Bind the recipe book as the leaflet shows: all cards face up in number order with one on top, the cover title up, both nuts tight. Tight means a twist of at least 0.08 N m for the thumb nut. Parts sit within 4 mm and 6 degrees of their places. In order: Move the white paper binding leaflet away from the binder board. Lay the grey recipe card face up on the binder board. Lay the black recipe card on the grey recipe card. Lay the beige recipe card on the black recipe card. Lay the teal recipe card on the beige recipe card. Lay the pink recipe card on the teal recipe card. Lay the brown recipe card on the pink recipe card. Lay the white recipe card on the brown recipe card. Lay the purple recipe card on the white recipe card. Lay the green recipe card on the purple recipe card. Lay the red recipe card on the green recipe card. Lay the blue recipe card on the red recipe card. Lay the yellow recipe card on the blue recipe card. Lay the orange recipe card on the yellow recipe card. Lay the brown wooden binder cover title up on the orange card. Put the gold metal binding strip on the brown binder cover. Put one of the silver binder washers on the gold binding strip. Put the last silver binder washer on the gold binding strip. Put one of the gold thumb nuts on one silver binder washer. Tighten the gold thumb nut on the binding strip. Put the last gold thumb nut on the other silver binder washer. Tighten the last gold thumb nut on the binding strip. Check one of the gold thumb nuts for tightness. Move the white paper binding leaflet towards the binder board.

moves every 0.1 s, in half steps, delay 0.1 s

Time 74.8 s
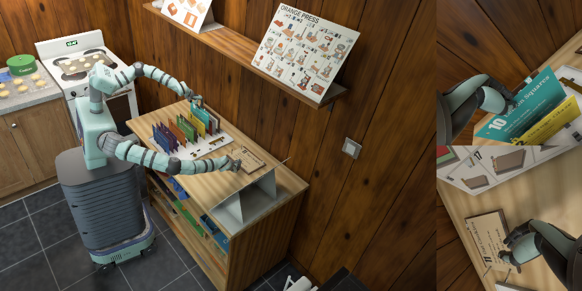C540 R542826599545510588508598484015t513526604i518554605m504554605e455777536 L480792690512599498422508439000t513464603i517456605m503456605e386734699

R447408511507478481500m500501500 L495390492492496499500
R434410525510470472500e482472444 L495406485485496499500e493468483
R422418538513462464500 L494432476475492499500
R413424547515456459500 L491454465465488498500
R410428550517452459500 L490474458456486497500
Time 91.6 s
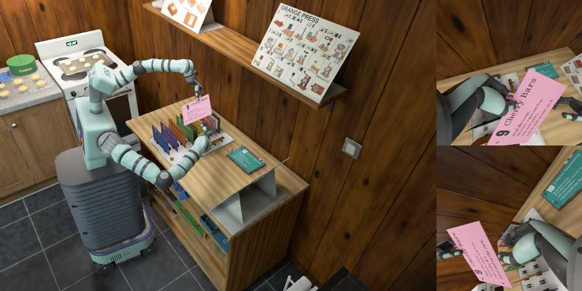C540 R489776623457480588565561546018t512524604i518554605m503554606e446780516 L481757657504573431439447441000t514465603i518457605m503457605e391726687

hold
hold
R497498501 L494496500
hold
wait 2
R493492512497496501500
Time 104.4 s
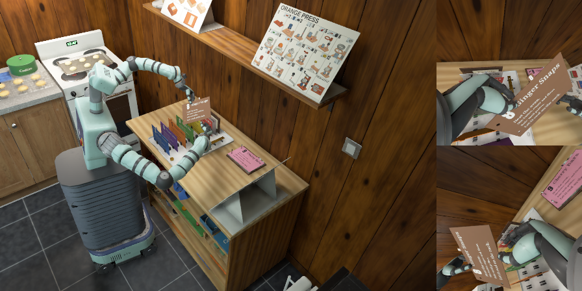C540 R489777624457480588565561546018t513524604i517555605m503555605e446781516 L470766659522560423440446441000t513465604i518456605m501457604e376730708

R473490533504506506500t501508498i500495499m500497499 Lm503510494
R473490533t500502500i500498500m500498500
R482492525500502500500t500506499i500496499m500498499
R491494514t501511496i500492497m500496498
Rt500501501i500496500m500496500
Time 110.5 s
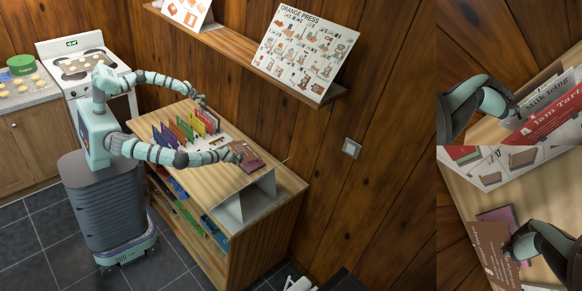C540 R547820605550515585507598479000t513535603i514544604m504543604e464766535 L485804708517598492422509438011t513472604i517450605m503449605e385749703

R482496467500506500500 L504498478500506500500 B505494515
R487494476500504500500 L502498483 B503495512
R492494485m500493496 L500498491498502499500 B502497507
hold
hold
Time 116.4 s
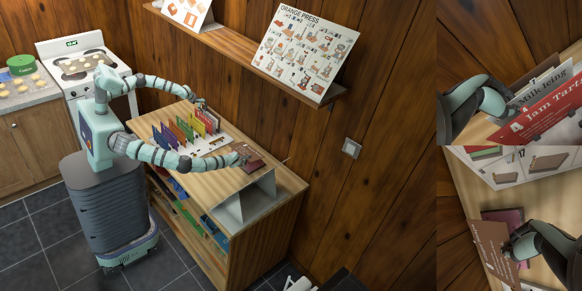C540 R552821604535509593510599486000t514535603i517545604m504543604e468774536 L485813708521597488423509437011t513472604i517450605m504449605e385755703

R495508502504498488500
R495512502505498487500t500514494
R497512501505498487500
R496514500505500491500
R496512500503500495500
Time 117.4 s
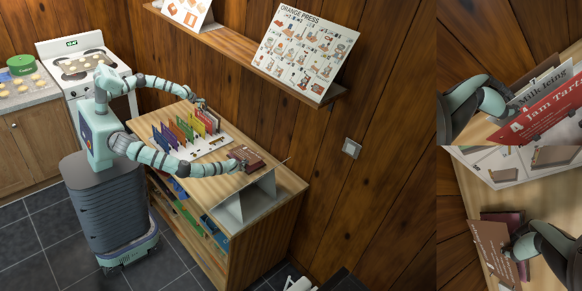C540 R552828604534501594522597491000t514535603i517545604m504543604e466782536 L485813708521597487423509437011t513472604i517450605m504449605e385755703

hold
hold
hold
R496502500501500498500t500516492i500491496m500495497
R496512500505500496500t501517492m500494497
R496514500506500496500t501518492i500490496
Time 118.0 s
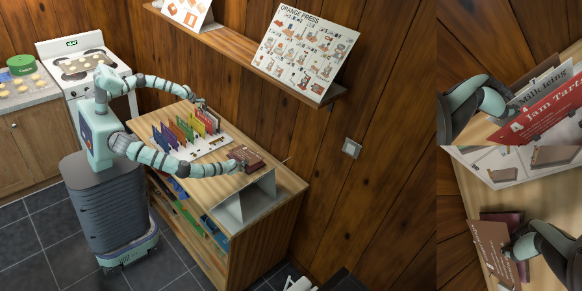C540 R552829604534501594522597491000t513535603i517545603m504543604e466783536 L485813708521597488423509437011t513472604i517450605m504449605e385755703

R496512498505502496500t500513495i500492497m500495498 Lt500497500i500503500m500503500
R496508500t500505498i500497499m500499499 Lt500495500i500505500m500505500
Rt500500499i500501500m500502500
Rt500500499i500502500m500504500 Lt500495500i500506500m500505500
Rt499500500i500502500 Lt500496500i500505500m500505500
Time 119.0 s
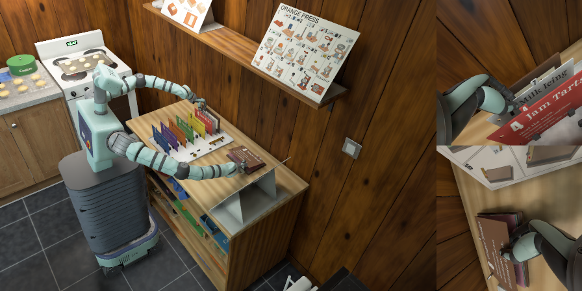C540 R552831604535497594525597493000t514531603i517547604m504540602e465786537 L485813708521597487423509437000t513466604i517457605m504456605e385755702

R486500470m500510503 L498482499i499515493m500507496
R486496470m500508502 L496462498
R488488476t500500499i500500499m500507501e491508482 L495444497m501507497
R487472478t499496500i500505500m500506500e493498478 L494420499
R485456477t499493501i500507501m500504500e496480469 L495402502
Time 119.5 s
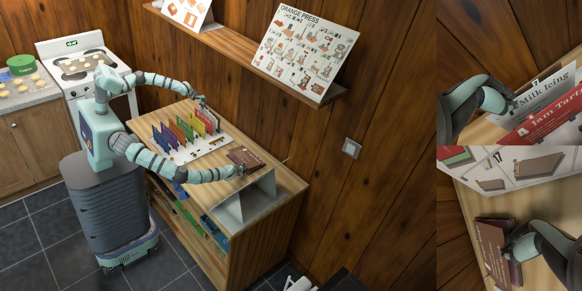C540 R550831597535497594525597494005t513532603i517547604m504552605e463786530 L486804708521597488423509437000t513466604i520457605m504456605e384751703

R479438480502496496500i500507501e496466460 L496390500
R472424488503492495500t500495501 L494384499498498499500
R461418507505488489500 L491392491494498499500
R446416526509482482500 L487408482487496498500
R428426544510474476500i501500501 L481432468477492497500e488466496
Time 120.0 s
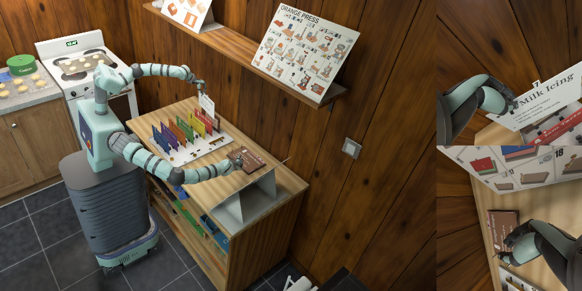C540 R542813595528492596531595498017t512525604i517554605m504555605e461776518 L485775706522596485423507436000t513466604i520458605m505455605e382739702

R416436554512470472500 L472456454468488497500
R411440560514468469500 L467478441460486495500
R410442562514466469500 L463494432454484494500
R410444562514466469500m499500500 L460500428451484495500
R407442563516466468500 L459500427450484497500
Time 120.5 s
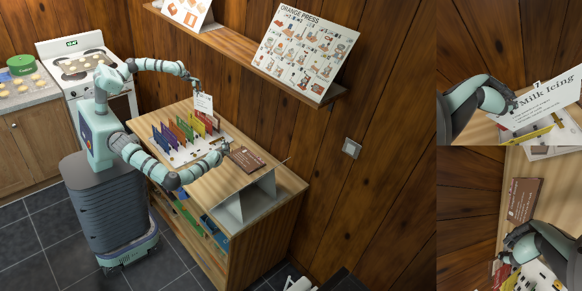C540 R519796610497478598553583520018t513524604i518554606m504555605e456776510 L477767690530585456432486428000t513466604i520458605m505455605e375732705

R409442564516466468500 L460502425450484497500
R413444561514468469500 L460504428451484495500
R421450554512470472500 L464502434455486495500
R434458545511474479500 L470502444461490498500t504478490
R452468532508482484500 L478502460471492499500e489504508
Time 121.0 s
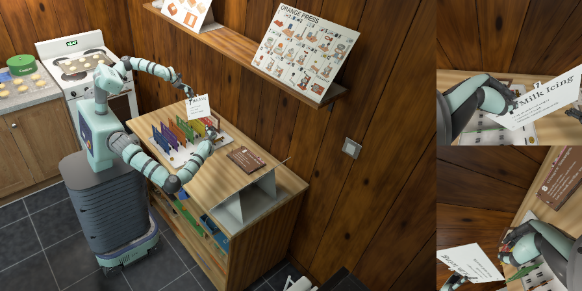C540 R495782626463472589563562546018t513524604i518554606m503555605e456784513 L468767670542558430442458431000t513466604i520458605m505455605e367731711

R469478520505490489500 L483500476483496498500e495496502
R484488510503494495500 L489498486491498500500e497498501
hold
hold
R497498501
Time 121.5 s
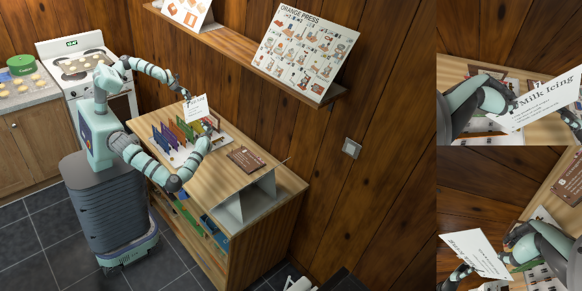C540 R489778629455472585564556553018t513524604i518554606m503555605e457787516 L466767665545549425444450434000t513466604i520458605m505455605e365730712

Lt505478490i496515493
hold
hold
R487496507506506496500
R479494519511510492500t500502501i500497500m500497500
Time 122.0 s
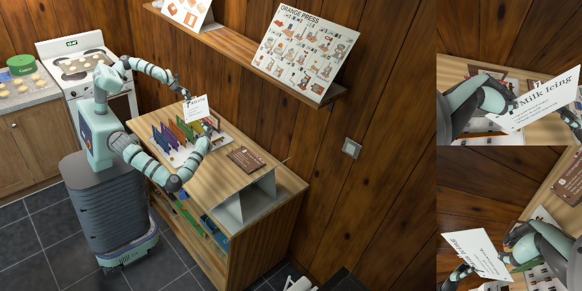C540 R489778630455472585564556552018t513524604i518554606m503555605e457787516 L466767665544549425444450434000t513465604i519457605m505455605e365731712

R474492529512510490500t500502500i500496499m500499500
R472490533511508492500t501510498i499491498m501496499
R477490527507504495500t500503499i500498499m500499499
R486490518t500501500i500498500m500497500
Rt500501501i500498501m500496501
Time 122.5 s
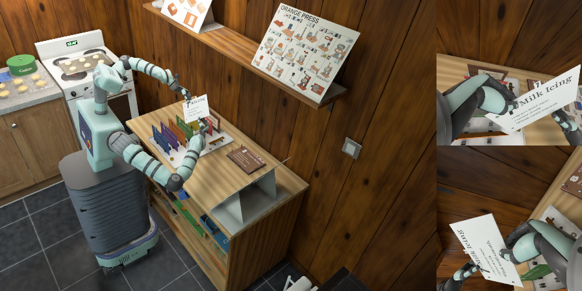C540 R484777637459467585571547552007t513530603i518548604m503552605e457788519 L466767665544549425444450434000t513465604i519457605m505455605e365731712

hold
R496496500t500503500i500496500m500495500
Rt500504500i500494499m500494499
Rt500504500i500495500m500494500
Ri500497500 Lt504483492i497512494m500506497
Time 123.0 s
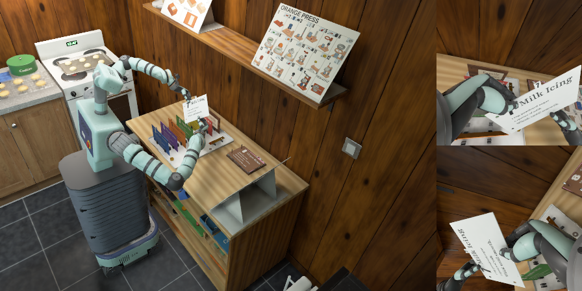C540 R483777637459467585571547552000t513532604i518544605m503545605e458787519 L466767665544549425444450434000t513465604i519457605m505455605e365731712

Rt500507498i499496498m500499499 Lt501494498i499504498m500502499
Rt501515493i499490495m500497497 Lt500501500i501500500m500499500
Rt502522489i499486492m500495496 Lt501501500i504499500m500498500
Ri499486493 Lt501502500i501498500m500498500
Ri499485493m501493496 Lt501502500i501498500m500498500
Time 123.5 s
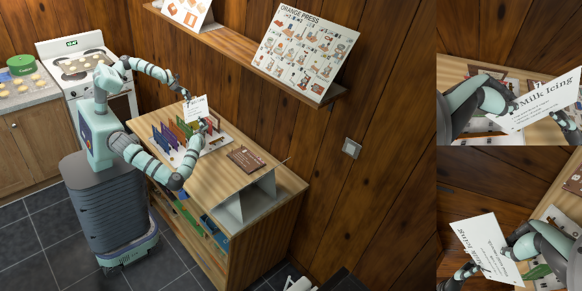C540 R483777637459467585571547552000t512534604i516543605m503544605e458787519 L466767665544549425444450434001t513468605i519455606m505454605e365731712

Rt503520491 Lt500505500i501493500m500495500
Li500494500m499496500
hold
Lt500501500i499498500
R498498499 L496496503i499500500
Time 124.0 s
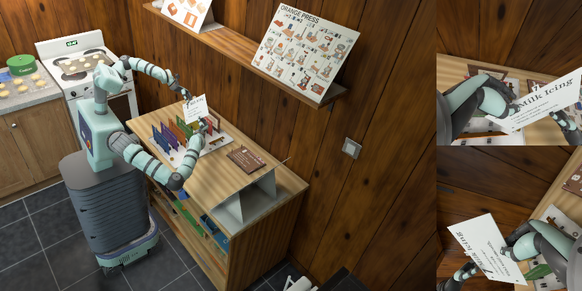C540 R484777637459467585571547552000t513534604i518542605m504543604e458787519 L466767665544549425444450434011t513473605i519449606m504449605e365731712

R501500494 L492492507
R506502488499502502500 L489490512
R519508476498508508500 L483488516504502500500
R535518466494514515500 L474488516513504502500
R554528456490520524500 L466492510521508506500
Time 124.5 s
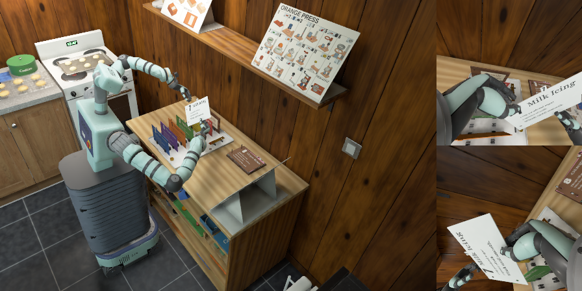C540 R488779633464467587571551549000t513534604i518542605m504543604e457787517 L463766668544551426443452433011t513472604i518449605m504449605e362730713

R568534450486526531500 L461500502530512511500
R581538447483532538500 L457510487542516515500
R590540447481538542500 L456520475552518517500
R593542446480540544500 L456524468555520519500
R594542443480540544500 L454526467555520519500
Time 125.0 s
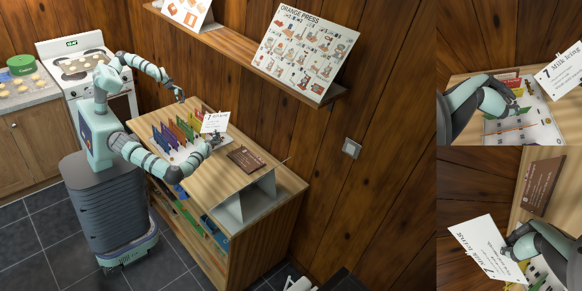C540 R508789622496472596561575524000t513534604i518542605m504543604e458769512 L453769667529577443440468427011t513472604i518449605m504449605e361723710

R594540443478540543500 L454528467555520519500
R594538445478540543500 L455528466555520519500
R592538448479538541500 L455528466555520519500
R584540460480534539500e528474573 L455530466554518518500
R564546476484528532500e527504566 L459538470548516516500
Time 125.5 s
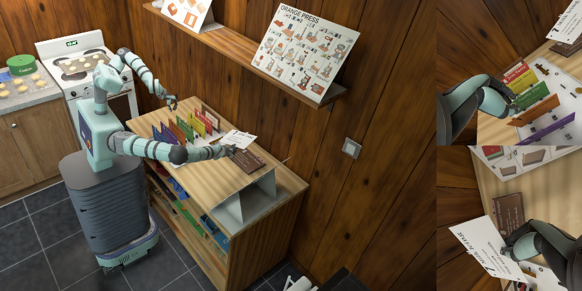C540 R538804606541500591524597490000t513534604i518542605m504543604e464747524 L440779658504600492428497431011t513472604i518449605m504449605e369712697

R544552493486522522500t504521490m500493497e524520559 L464546473540514514500
R523552507491514513500e521530551 L473558482530510511500
R505548516495506506500e515528541 L481568488519506507500
R495536518 L488568494509504505500
R493522514 L494560499
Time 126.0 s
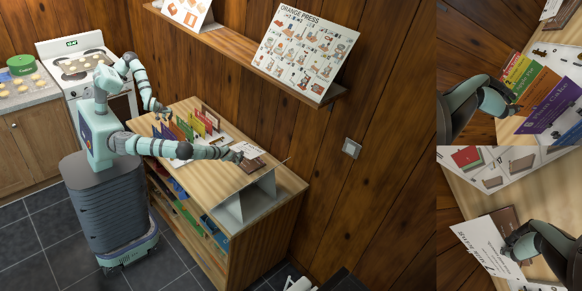C540 R547818605552514584506598480000t513534604i518542605m503543605e469751536 L433795653494597522421509440011t513472604i518449605m504449605e381710681

R494508508 L497544501
L496528500
R495496502 L496512498
hold
hold
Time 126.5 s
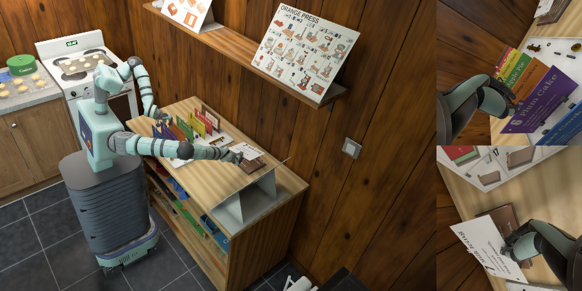C540 R547821606552514584507598479000t513534604i518542605m503543605e470753538 L432804653494597522421509440011t513472604i518449605m504449605e387716680

hold
hold
R497500501504500502500 L496506503
R497504501506500505500 L496516503
R499510502510500507500 L497526501500502500500
R502514501512500508500 L497530501
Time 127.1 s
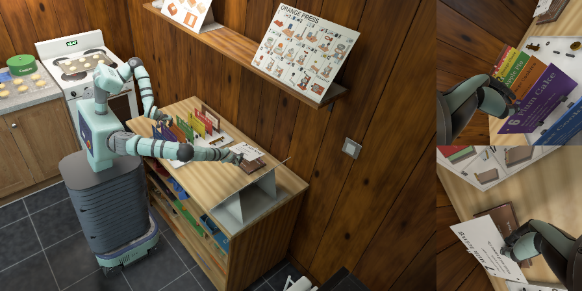C540 R547822606552513585504598482000t513534604i518542605m503543605e470755538 L432807654494597522420509440011t513472604i518449605m504449605e387718680

R500514500510498507500 L497526501
R498512499507498504500e497540496 L497518501
R496512500504500502500e498534499
R496512500e499526502
R496510500e500520504
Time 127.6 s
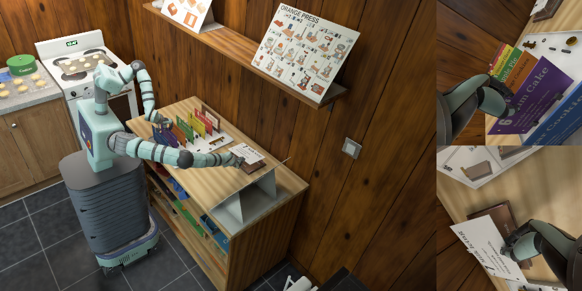C540 R548827606551511586499599489000t513534604i518542605m503543605e469765536 L433813654494597522420509441011t513472604i518449605m504449605e390722679

R496504500e500516504 L497498501
hold
R497496501
hold
hold
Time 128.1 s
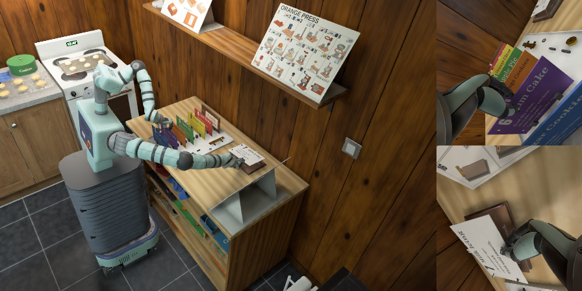C540 R548829606551510586499599489000t513534604i518542605m503543605e469767536 L432813654494597522420509441011t513472604i518449605m504449605e390722679

R496496500
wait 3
R497504501501500498500
R496512500
R496514500502500496500
R496514500t503516493i498489495m501495497e497530501 Lt500497500i500503500m500502500
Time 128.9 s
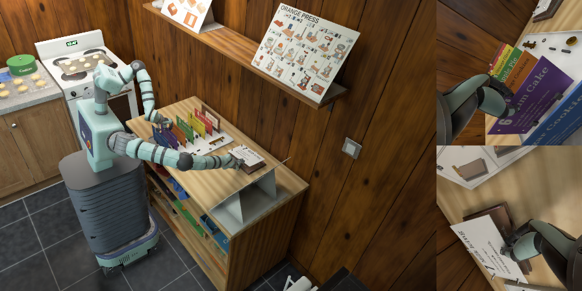C540 R547831606551510586499599489000t513534604i518542605m503543605e469769536 L433813654494597522420509441011t513472604i518449605m504449605e390722680

R496506500499500497500t501506498i499496498m500498499 Lt500495500i500506500m500505500
Rt500499500i501500500m500501500
Rt500499500i502501500m499503501 Lt500495500i500506500m500505500
R497498501t500499500i501502500m500504501 Lt500495500i500505500m500505500
Rt500499500i500502500m500505501
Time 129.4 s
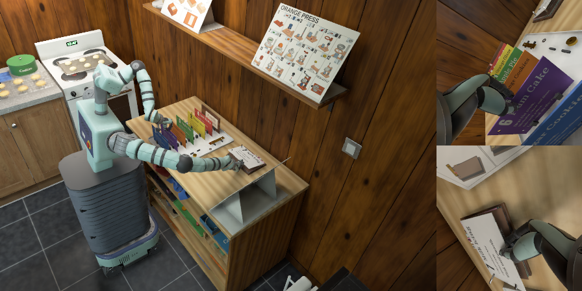C540 R547833606551509586501599489000t513531604i518544605m503542604e469772536 L432813654494597522420509441001t513468605i518454606m504454605e390722680

Rt500498499i500504500m500507501 Lt500492497i499507497m500502499
Ri500503500m500509501 Lt502484493i498511495m500503497
Rm499509502 Lt503476488i498514493m500505496
Rm499510503 Li499513493
R498500499t500501500m499511504 Lt503475488i499515493m500506497
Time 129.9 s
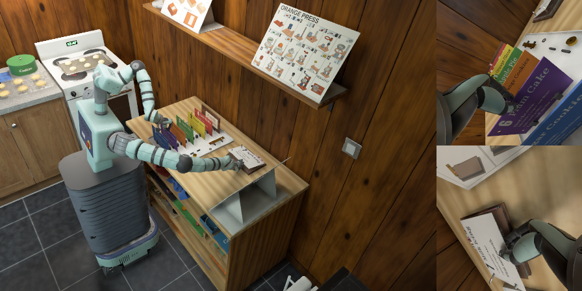C540 R547832606551509586501599489004t513529604i518547605m504543602e469772536 L432813654494597522420509441000t513467605i517458605m504457604e390722680

R491500491m499512504 L497490501m500506498
R485498481m499513504 L497480501t503477489
R484494478m499511504 L498464499
R487484482t500497501i500505500m500504500 L498446499
R484464483t500495501i500506500m501500499 L496422500
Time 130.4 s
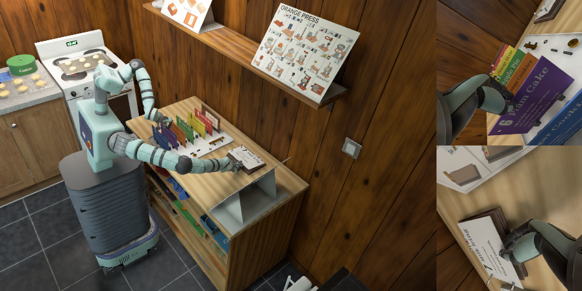C540 R546833602551509586501599489009t513530604i518548605m502555606e468770532 L433809654494597522420509441000t513466604i518457606m502457605e388719680

R480440483501498498500 L495404502
R471420490504492493500i500503500 L496390500
R461410502506486485500m500499500 L497384501
R445414519508476475500t500499500 L507392504494498499500
R431420539512468468500 L517406506487494498500
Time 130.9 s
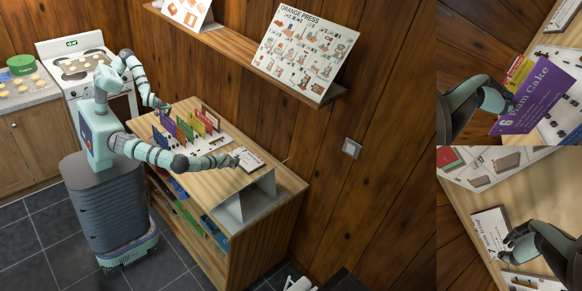C540 R540819599548505587505599491017t513525604i518554605m503555605e464759522 L432786654494597522420509441000t513466604i518457606m502456605e375704681

R422428552516460461500 L532428512479490498500
R414434559517456455500 L548448516468488497500
R411436560518456451500 L562468518460486495500
R411436560518454451500 L568482521455484495500m502507496
R410434557520454452500 L571488523452484493500
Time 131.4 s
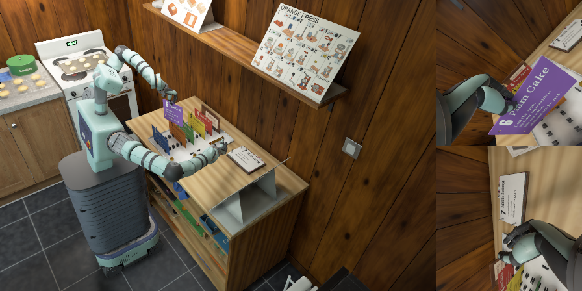C540 R517797613510481598543589513017t513524604i518554605m503554605e458764511 L444765656496600497426495433000t513466604i518457606m502456605e370705688

R413434556519456454500 L571490523452484493500
R422442552517460457500 L570490522452482493500
R432450546516466463500 L568490521452482493500
R450462533511474474500 L562492518456484493500
R467474521506484483500 L553494516463486493500
